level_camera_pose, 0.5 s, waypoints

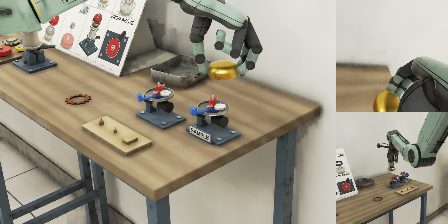R 91 383 992, 1 100 0, 100 -1 -5, 54, tips 19 18 149, 31 91 150, 8 91 150, -13 52 68. Camera 484, -2 43 90, 100 5 0
R523596498501600500600499495054t500500500i500500500m500500500r500500500

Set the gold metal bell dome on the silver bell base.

R500590495500600500600500495038t501507499i500497500m500496499r500499501
